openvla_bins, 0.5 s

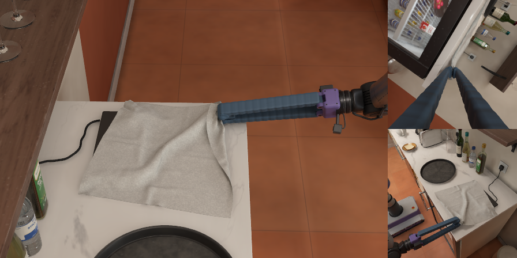R 92 -44 1768, -99 9 15, -17 -39 -90, 1. Camera 2085, -1 -75 -66

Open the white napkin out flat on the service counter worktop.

139 124 118 128 128 128 56
